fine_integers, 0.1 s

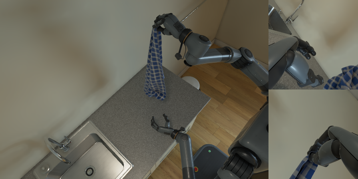R 702 55 1679, 87 1 -49, 49 0 87, 0, tips 14 39 124, 24 48 124, 6 51 126, -13 48 121. L 551 205 1091, 86 -51 -10, -51 -86 1, 60, tips 17 -9 123, 27 -84 125, 6 -85 124, -16 -85 121. Camera 250 567 2276, 42 -30 -86, -71 -70 -11
70184,5506,167931,15754,15783,9284,0,1441,3913,12366,2357,4822,12420,560,5105,12560,-1263,4778,12107,55120,20485,109059,20257,-5471,18255,5952,1676,-866,12334,2698,-8442,12470,560,-8495,12428,-1604,-8535,12076

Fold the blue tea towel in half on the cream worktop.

70398,5931,167994,15878,15418,9221,0,2156,7353,10665,2166,2822,11447,560,3831,11852,-1217,4779,12108,54507,19404,109010,20680,-4723,18746,6002,1685,-844,12333,2696,-8459,12470,560,-8553,12420,-1596,-8552,12077
